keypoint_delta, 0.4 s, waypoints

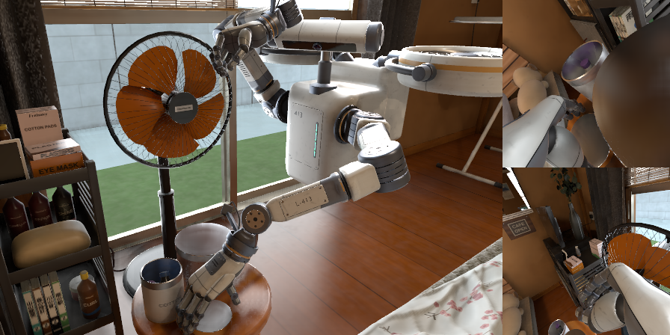R -57 106 850, -23 64 -74, -96 -4 27, 8, tips 15 35 124, 21 58 125, 4 58 125, -13 59 122, -27 61 109. L -80 561 581, 2 100 0, 87 -2 48, 96, tips 15 12 123, 21 -105 124, 4 -106 125, -13 -107 122, -28 -104 102. Camera 885, 0 39 92, 100 -1 0

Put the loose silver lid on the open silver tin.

R500500500504500498495500501t500500500i500500501m500500500r500500500l500500500 L501504500499501499499501499t500495501i500504501m500503500r500502500l500501501
